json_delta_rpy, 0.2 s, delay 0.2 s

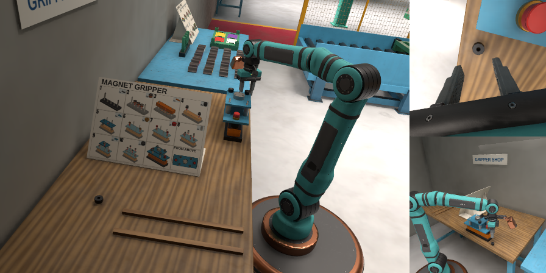R 293 -428 103, 0 0 -100, 95 32 0, 45. Base. Camera 623 1075 745, -9 -85 -52, -99 4 11

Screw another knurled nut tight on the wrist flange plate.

{"arm": {"position": {"x": -0.2, "y": 0.5, "z": -11.0}, "rotation": {"roll": 0.0, "pitch": 0.3, "yaw": 1.0}}}
